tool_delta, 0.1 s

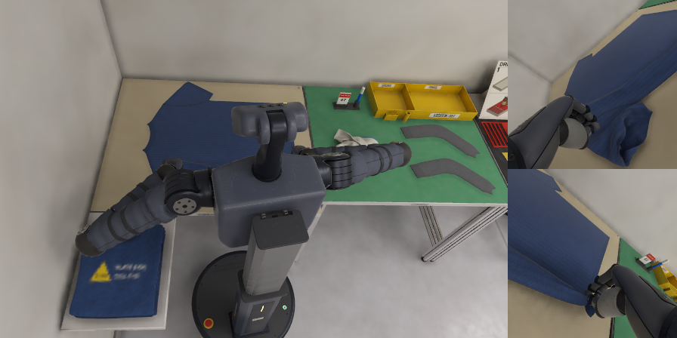R 286 1276 915, 0 100 1, -3 -1 100, 0, tips 14 48 121, 22 55 126, 3 54 125, -12 47 122, -28 50 109. L -200 1244 799, 0 100 6, 4 6 -100, 0, tips 14 -58 114, 22 -49 121, 4 -53 122, -13 -64 122, -27 -65 109. Base. Camera 1338, 7 82 56, 100 -9 0

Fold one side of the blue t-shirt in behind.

R500500500500500500501t505523487i498479491m501491495r500500500l500500500 L502516512498500500541t500540510i501476505m499477503r500486500l500487500 B500500500
